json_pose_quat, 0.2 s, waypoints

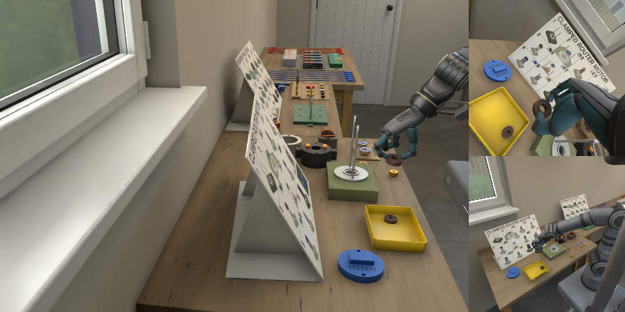R 378 192 174, 0 0 -100, 98 20 0, 17, tips 16 18 93, 14 59 92, 5 38 52. Base. Camera 572 1120 575, 16 -90 -40, -99 -17 -1
{"arm": {"position": [0.378, 0.192, 0.174], "rotation": [0.001, 0.632, 0.775, -0.002], "gripper": 0.017, "thumb": [0.016, 0.018, 0.093], "index": [0.014, 0.059, 0.092], "middle": [0.005, 0.038, 0.052]}, "base": [0.000, 0.000, 0.000]}

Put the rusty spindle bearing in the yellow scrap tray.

{"arm": {"position": [0.361, 0.233, 0.098], "rotation": [-0.001, 0.487, 0.873, 0.002], "gripper": 0.003, "thumb": [0.017, 0.047, 0.074], "index": [0.020, 0.033, 0.074]}, "base": [0.000, 0.000, -0.001]}
